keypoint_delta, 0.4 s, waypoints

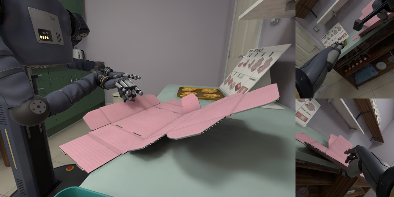R -61 171 579, 54 72 -43, 57 -69 -45, 44, tips 15 23 124, 21 99 126, 4 64 125, -12 65 122, -28 90 109. L -130 188 871, 47 87 -15, -82 50 28, 30, tips 56 -104 75, 26 -143 97, 4 -154 102, -17 -145 98, -40 -123 85. Base. Camera 1011, 0 27 96, 100 -1 0

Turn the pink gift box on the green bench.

R500500500504495497496505503t500504500i500505499m500492500r500490500l500500500 L500500500504498499496502501t500500500i500500500m500500500r500501501l500500500
